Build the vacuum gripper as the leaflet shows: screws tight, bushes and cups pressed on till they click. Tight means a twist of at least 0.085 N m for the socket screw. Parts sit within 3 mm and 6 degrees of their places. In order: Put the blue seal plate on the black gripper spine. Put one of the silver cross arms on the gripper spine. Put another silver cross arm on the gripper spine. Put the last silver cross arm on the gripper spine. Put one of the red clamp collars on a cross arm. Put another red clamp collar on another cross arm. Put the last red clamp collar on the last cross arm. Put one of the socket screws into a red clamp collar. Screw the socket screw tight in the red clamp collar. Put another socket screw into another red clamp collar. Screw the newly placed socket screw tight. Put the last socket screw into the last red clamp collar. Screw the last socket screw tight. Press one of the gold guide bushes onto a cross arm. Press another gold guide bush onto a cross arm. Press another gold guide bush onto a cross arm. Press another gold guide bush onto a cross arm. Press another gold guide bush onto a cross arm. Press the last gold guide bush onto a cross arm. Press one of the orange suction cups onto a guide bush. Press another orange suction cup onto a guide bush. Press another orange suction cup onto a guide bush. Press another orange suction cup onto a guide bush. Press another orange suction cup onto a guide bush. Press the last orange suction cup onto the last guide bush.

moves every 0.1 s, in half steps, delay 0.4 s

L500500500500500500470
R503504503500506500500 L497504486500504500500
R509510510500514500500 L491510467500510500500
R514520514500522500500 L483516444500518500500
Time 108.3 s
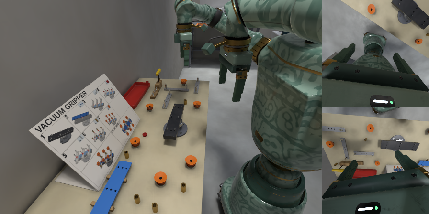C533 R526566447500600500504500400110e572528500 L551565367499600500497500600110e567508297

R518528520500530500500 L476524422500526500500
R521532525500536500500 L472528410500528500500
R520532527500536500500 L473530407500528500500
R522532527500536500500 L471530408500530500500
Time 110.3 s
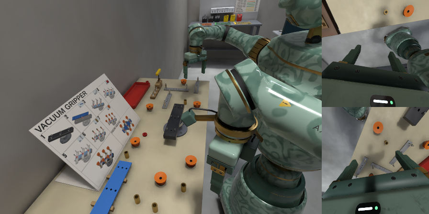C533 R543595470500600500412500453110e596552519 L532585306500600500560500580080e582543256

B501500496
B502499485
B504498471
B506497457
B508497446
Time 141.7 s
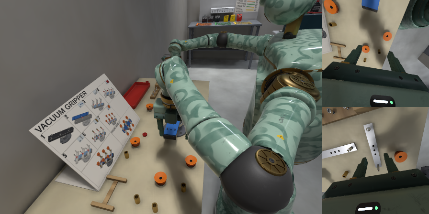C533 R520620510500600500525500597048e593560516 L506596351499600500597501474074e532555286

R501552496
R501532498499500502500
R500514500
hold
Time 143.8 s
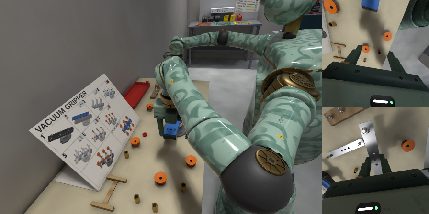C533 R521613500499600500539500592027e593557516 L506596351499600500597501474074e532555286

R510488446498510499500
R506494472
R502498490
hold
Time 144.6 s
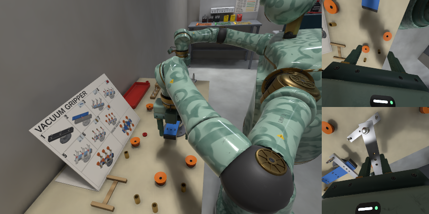C533 R526600472500600500555500584027e587553511 L506596351499600500597501474074e532555286

B507492531
B510489542
B512486553
B515483562
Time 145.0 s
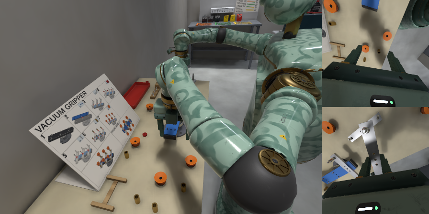C533 R524600471500600500553500585027e586553511 L507596350499600500597501476074e533555285

B517482568
B517481572
B518480574
B518481574
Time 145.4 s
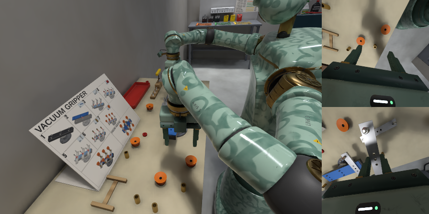C533 R512600462500600500541500591027e569553511 L512596340499600500600501490074e546555280

B517482570
B516482565
B514484559
B511487549
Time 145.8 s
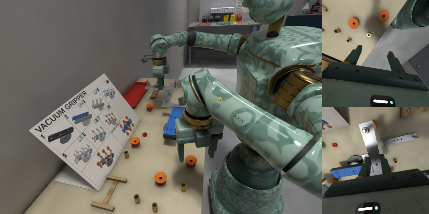C533 R495600446500600500519500598027e540553506 L522596327499600500599501512074e568555276

B509490538
B506493527
B503496514
hold
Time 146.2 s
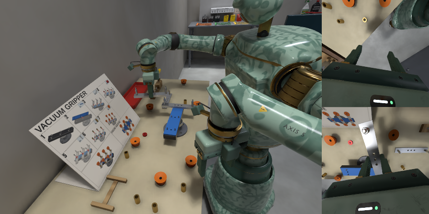C533 R484601429500600500500500600027e516553496 L533596317499600500595501531074e589555276

hold
hold
R503498497
R515502489500504500500
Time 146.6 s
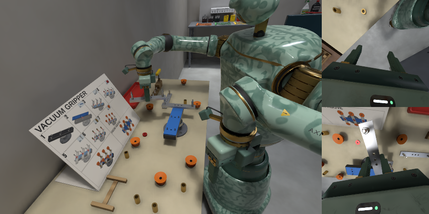C533 R481600422500600500493500600027e506553490 L538596314499600500593501538074e598555277

R529508475500510500500
R544516457500516500500
R557520445500518500500
R566522439500520500500
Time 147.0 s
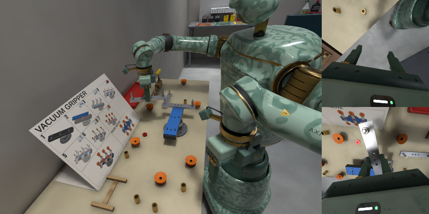C533 R481601421500600500494500600027e506553490 L538596314499600500593501538074e598555277

R566522437499522502500
R564522439500522500500
R559520445498520499500
R546514457498514499500
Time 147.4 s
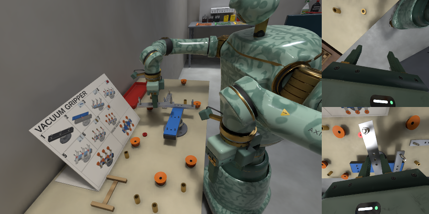C533 R492605411500600500507500600027e505556484 L538596314500600500593501538074e598555277

R530508471500508500500
R516504487500504500500
hold
hold
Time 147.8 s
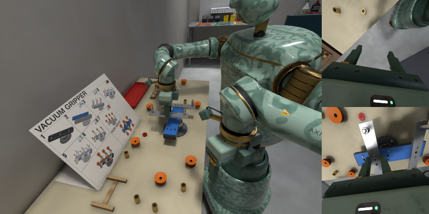C533 R505610399500600500522500597027e504562472 L538596314500600500593501538074e598555277

hold
hold
R505502515
R511508532
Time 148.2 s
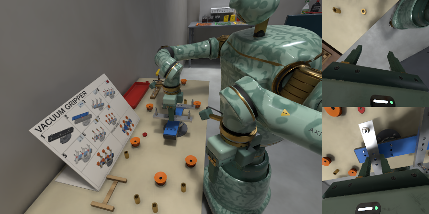C533 R508611396500600500525500597027e504563468 L538596314499600500593501538074e598555277

R514512544500502500500
R514512548502502501500
R514516542
R510520531
R504518517
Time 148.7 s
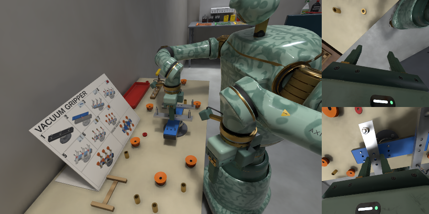C533 R509612399499600500525500597027e504564472 L538596314499600500593501538074e598555277

R502514505
R502512501
R502510501
R502506501499500502500
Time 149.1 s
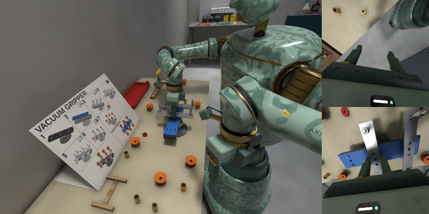C533 R511616408499600500526500597027e505567480 L538596314499600500593501538074e598555277

hold
hold
R500500500500500500521
hold
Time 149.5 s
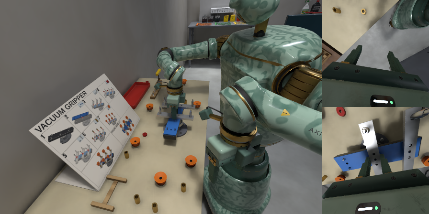C533 R512619409499600501526500597027e505569481 L538596314499600500593501538074e598555277

hold
hold
R502490501500498500500
R501472503500494500500
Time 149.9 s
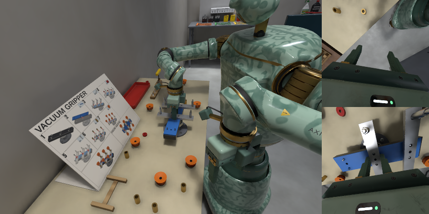C533 R512619409499600500526500597042e505569481 L538596314499600500593501538074e598555277

R506462513500486500500
R513462528500474500500
R517470541501468498500e503482537
R518478549501466498500
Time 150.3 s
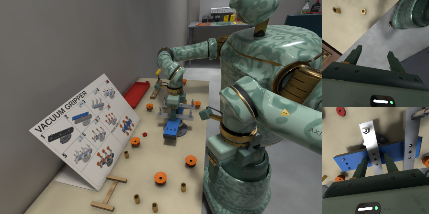C533 R512618409499600500525500597048e505568481 L538596314499600500593501538074e598555277

R518484554503464499500
R517490556502464501500
R514496559500466500500
R510496559501466498500
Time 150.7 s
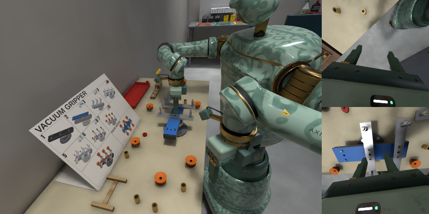C533 R514611414499600500508500600048e505563486 L538596314499600500593501538074e598555277

R508498559503466499500
R504500557503466499500
R500502558501464498500
R497504559501464498500
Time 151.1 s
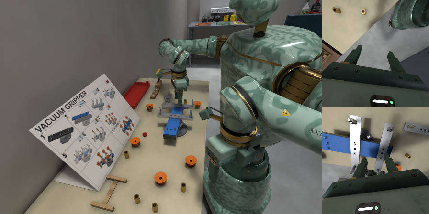C533 R517609427498600500481500598048e508560499 L538596314499600500593501538074e598555277

R495506558500466500500
R491506559502466501500
R487508557502464501500
R484510554501466498500
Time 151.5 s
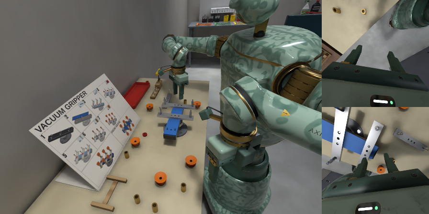C533 R518609440499600500455500589048e514558512 L538596314499600500593501538074e598555277

R480510552501466498500
R478512552502464501500
R477514551502464501500
R475516550500466500500
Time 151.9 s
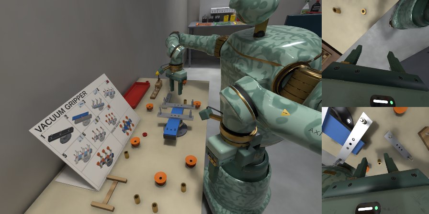C533 R516610453499600500432499574048e523557525 L538596314499600500593501538074e598555277

R472520547500466500500
R471522543500466500500
R479524533502470501500
R486522520502478501500
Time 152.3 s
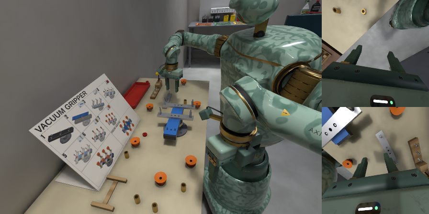C533 R511613464500600500415500553048e532557534 L538596314499600500593501538074e598555277

R494514511500488500500
R499506504
hold
hold
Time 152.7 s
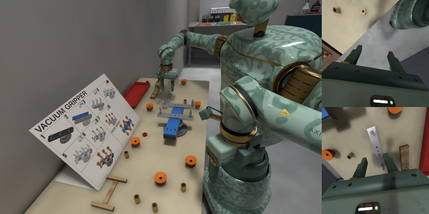C533 R505618473500600500404500530048e537558538 L538596314499600500593501538074e598555277

hold
hold
hold
R499498497
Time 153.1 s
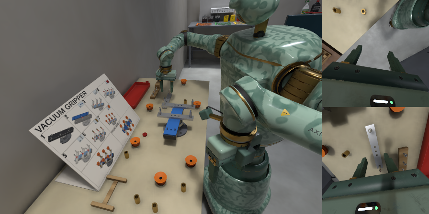C533 R504621475500600500403500525048e538559539 L538596314499600500593501538074e598555277

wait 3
R501524503
R502550505500498500500
R502562507
R502564505
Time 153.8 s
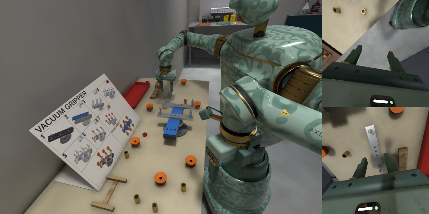C533 R503620474500600500403500525048e538559539 L538596314499600500593501538074e598555277

R501550503
R501532503
R502516501
R500504500
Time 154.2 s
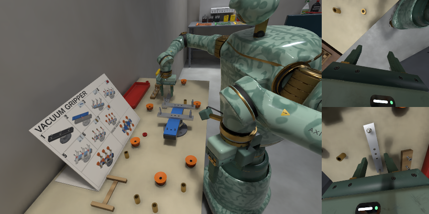C533 R504630475500600500403500524048e538562539 L538596314499600500593501538074e598555277

hold
hold
hold
R502498501502500501460
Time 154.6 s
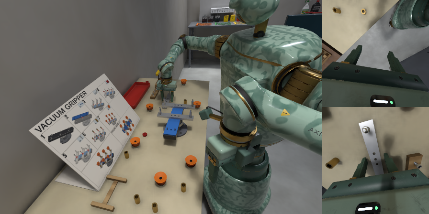C533 R504638476500600500403500524048e537565538 L538596314499600500593501538074e598555277

R502498501502500501460
R500500500500500500460
hold
R500488500500498500500
R500464500500496500500
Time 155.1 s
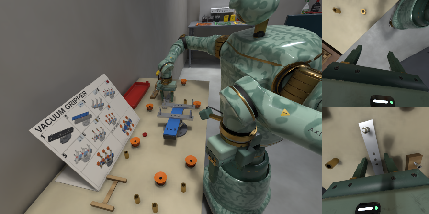C533 R504638476500600500403500524040e537565538 L538596314499600500593501538074e598555277

R499436497500490500500
R495410496500482500500
R488398493500478500500
R481396489500476500500e487454489
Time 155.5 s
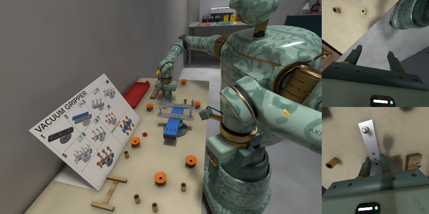C533 R504637476500600500403500523027e537565538 L538596314499600500593501538074e598555277

R471398485500476500500
R464400482501476498500
R457406477501476498500
R452410473500476500500
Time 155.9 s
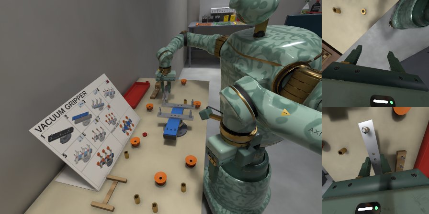C533 R502619475500600500401500511027e538559539 L538596314499600499593501538074e598555277

R445414471501476503500
R440418467501476503500
R438422462500476500500
R435428458500476500500
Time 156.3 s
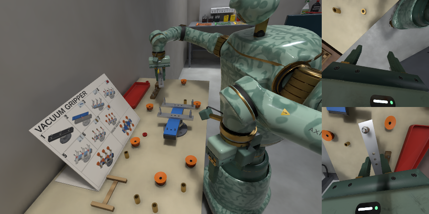C533 R494597471501600500400501493027e532548533 L538596314499600499593501538074e598555277

R432436453501478503500
R430440448501478503500
R433446440501476503500
R435454433499476502500
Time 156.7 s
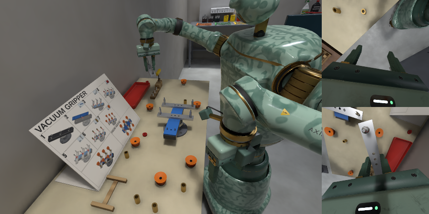C533 R481579463501600500403501474027e524537521 L538596314499600499593501538074e598555277

R446464422499476502500
R461476411501476503500
R485492404501476503500
R516512406501476503500
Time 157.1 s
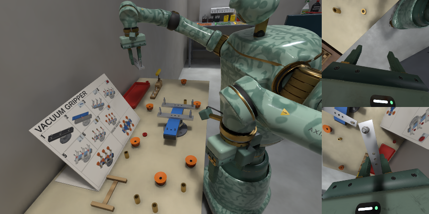C533 R466566451501600500410501457027e516527501 L538596314499600499593501538074e598555277

R544526416499476502500
R564538428500476500500
R575544438498476499500
R580548447498476499500
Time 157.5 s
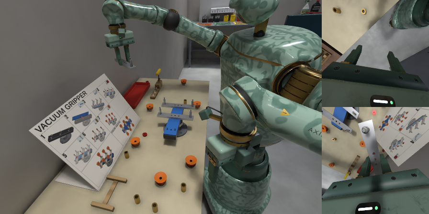C533 R458560432501600501419501441027e513524476 L538596314500600499593501538074e598555277

R581552456498476499500
R583556461501476498500
R584560465501476498500
R581564466498476499500e483542500
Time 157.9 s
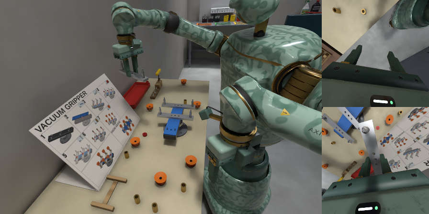C533 R470568415500600501432500427027e512526474 L538596314499600500593501538074e598555277

R577568471498476499500e484548496
R573574476501476498500
R565580480501476498500
R555588484499478497500
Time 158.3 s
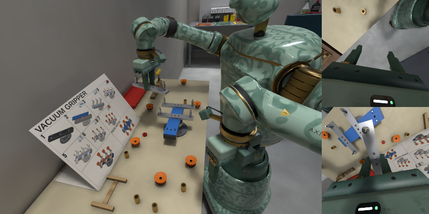C533 R488580406500600501447501415027e509532475 L538596314500600500593501538074e598555277

R538580491498480499500
R520560497500484500500
R509536499500492500500
hold
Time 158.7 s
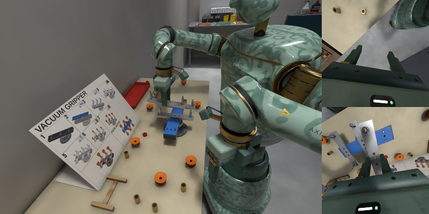C533 R504597400500600501464501407027e506542472 L538596314499600500593501538074e598555277

hold
hold
R502498501
hold
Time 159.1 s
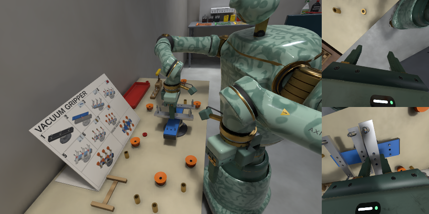C533 R509611399500600501474501403027e505550471 L538596314499600500593501538074e598555277

hold
R494504481
R489510462498498499500
R487516450
R487520450
R490520469
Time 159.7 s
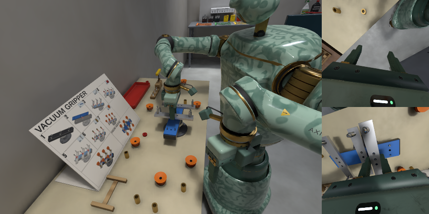C533 R509611398500600501474500403027e505550471 L538596314499600500593501538074e598555277

R496520488497500501500
R499518497
R501514503
R502506501
